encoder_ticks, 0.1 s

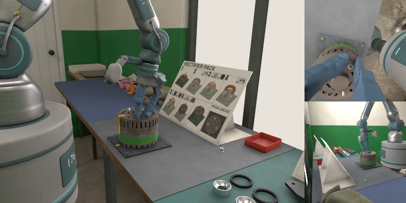R joints -23 28 127 2 38 -88, 366 148 135, -22 -6 -97, -92 -31 22, 17. Torso joints 255. Camera 328 -632 399, 10 96 -27, 99 -11 0
1788,2367,3493,2073,2478,1052,17,255

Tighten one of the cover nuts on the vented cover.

1774,2370,3488,2039,2482,989,17,255
